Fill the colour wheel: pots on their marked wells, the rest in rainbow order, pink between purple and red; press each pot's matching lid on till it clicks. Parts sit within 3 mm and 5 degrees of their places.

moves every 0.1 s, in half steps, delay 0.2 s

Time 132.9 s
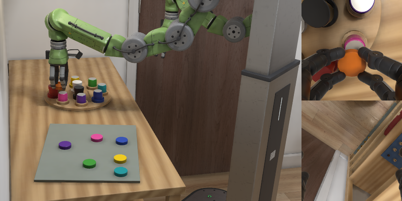C522 R532661795500600500440500420126t518426647i518574647m482574647r482426647e598626770 L420674712500600500497500400016t520515645i518483645m482484645r482517645e495629697

L484498600502504501500i502529485m502529485r502470485
L485500590501504503500i502529485m502529485r502470485
L490506566501504503500i502529485m502529485r502470485
L494510540i502529485m502529485r502470485
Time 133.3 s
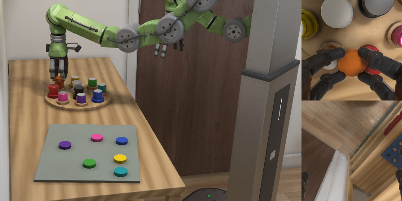C522 R532661795500600500440500420126t518426647i518574647m482574647r482426647e598626770 L416675734501600500494500400016t520515645i518483645m482484645r482517645e489623708

L499512516i502529485m502529485r502470485
L501510504i502529485m502529485r502470485
Li502529485m502529485r502470485
Li502529485m502529485r502470485
